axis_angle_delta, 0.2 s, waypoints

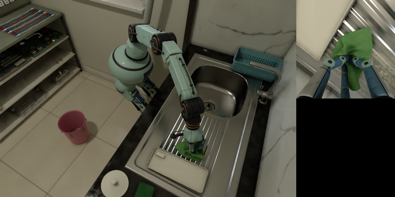R 534 -507 851, 24 -20 -95, -14 96 -24, 7, tips 0 1 146, -2 16 144, -16 6 142. Base. Camera 543 -958 1714, -31 56 -77, 88 47 -1

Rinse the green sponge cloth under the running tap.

position: -0.1 -0.2 -0.4; rotation: -0.91 0.42 -0.01 0.3; gripper: 1.4; thumb: 0.0 2.2 -1.6; index: -1.7 -2.7 -2.0; middle: 1.6 -0.6 -0.9
base: 0.0 0.0 0.0
